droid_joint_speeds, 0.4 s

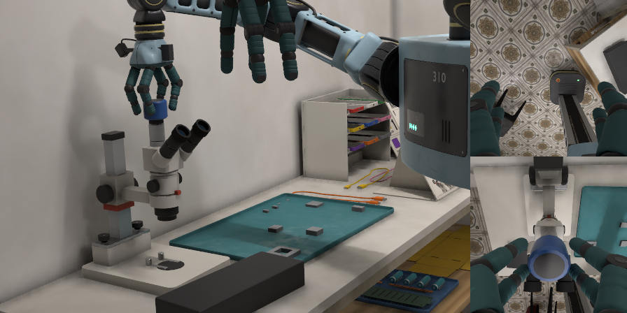R joints 134 56 -124 74 111 -100 155, 506 -407 358, 0 1 -100, -79 -62 0, 48, tips 19 -32 131, 19 32 131, -19 32 131, -19 -32 130. L joints 132 34 -102 66 -63 115 -56, 495 237 484, 0 0 -100, 0 -100 0, 112, tips 19 66 131, 19 -66 131, -19 -66 131, -19 66 131. Torso joints 679. Base. Camera 773 1107 567, -27 -94 -20, -96 28 -5

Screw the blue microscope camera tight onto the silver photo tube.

[-0.05, 0.02, 0.09, 0.01, -0.06, -0.03, -1.20, 0.57, 0.000, 0.000, 0.000, 0.000, 0.000, 0.000, 0.000, 0.000, 0.000, 0.000, 0.000, 0.002, 0.00, 0.00, 0.00, 0.01, 0.00, 0.00, 0.00, 0.00, 0.000, 0.000, 0.000, 0.000, 0.000, 0.000, 0.000, 0.000, 0.000, 0.000, 0.000, 0.000, 0.001, 0.000, 0.000, 0.000]
